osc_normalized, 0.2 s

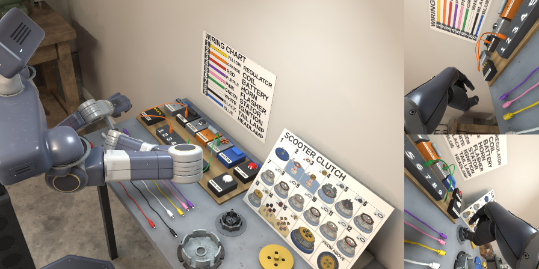R 434 -182 133, 26 -54 -80, 94 -4 34, 8, tips 15 31 124, 15 63 126, 6 44 74, -10 41 66, -21 39 59. L 436 237 120, 24 58 -78, -95 -1 -30, 7, tips 15 -31 124, 15 -63 125, 7 -43 75, -10 -41 66, -21 -39 59. Base. Camera -101 -1022 1114, 46 62 -63, 82 -57 4

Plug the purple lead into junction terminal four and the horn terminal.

[-0.024, -0.080, -0.124, -0.150, 0.125, -0.035, 0.84, 0.000, 0.000, 0.000, 0.000, 0.000, 0.000, 0.000, 0.000, 0.000, 0.000, 0.000, 0.000, 0.000, 0.000, 0.000, -0.016, 0.011, -0.130, 0.178, 0.150, 0.039, 0.85, 0.000, 0.000, 0.000, 0.000, 0.000, 0.000, 0.000, 0.000, 0.000, 0.000, 0.000, 0.000, 0.000, 0.000, 0.000, 0.000, 0.000, 0.000]
